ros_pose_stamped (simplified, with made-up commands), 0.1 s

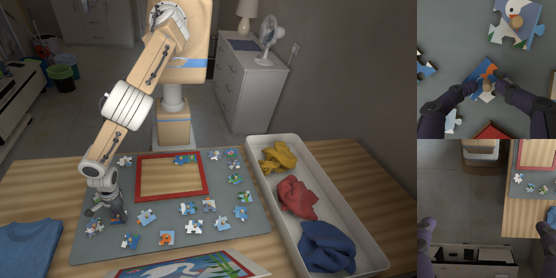R 279 54 616, 0 0 -100, 0 100 0, 126, tips 0 -74 146, 0 74 147. L 241 545 36, 0 0 -100, 68 -74 0, 21, tips 0 19 146, 0 -19 146. Base. Camera 59 970 805, -21 -71 -68, -98 19 10
right_pose: {position: {x: 0.2791, y: 0.0539, z: 0.6158}, orientation: {x: 0.000, y: -1.000, z: 0.001, w: 0.001}}
right_gripper: {position: 0.1261}
right_thumb: {thumb_x: 0.0000, thumb_y: -0.0744, thumb_z: 0.1461}
right_index: {index_x: 0.0000, index_y: 0.0736, index_z: 0.1467}
left_pose: {position: {x: 0.2409, y: 0.5453, z: 0.0365}, orientation: {x: 0.932, y: 0.363, z: -0.001, w: 0.002}}
left_gripper: {position: 0.0212}
left_thumb: {thumb_x: 0.0000, thumb_y: 0.0190, thumb_z: 0.1456}
left_index: {index_x: 0.0000, index_y: -0.0188, index_z: 0.1464}
base: {forward: 0.0000, left: 0.0000, turn_left: 0.000}

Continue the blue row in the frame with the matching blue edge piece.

right_pose: {position: {x: 0.2790, y: 0.0539, z: 0.6157}, orientation: {x: 0.000, y: -1.000, z: 0.001, w: 0.000}}
left_gripper: {position: 0.0137}
left_thumb: {thumb_x: 0.0000, thumb_y: 0.0150, thumb_z: 0.1456}
left_index: {index_x: 0.0000, index_y: -0.0148, index_z: 0.1464}
